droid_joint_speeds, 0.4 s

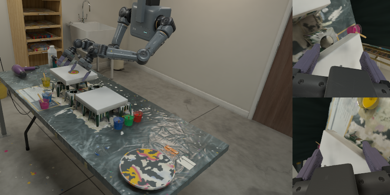R joints 25 -8 -2 85 25 -67 37, 690 -211 955, 66 -2 -75, -66 -49 -57, 94. L joints 50 8 -53 69 -31 -65 140, 696 21 953, 65 0 -76, 65 -51 56, 94. Torso joints 552. Base. Camera 1525 1424 1628, -67 -59 -45, -70 71 11

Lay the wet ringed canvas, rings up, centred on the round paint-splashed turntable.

[0.00, 0.00, 0.00, -0.01, 0.00, 0.00, 0.00, 0.00, 0.00, 0.01, 0.00, 0.00, 0.00, 0.00, 0.00, 0.00, 0.000, 0.004, 0.041, 0.000]
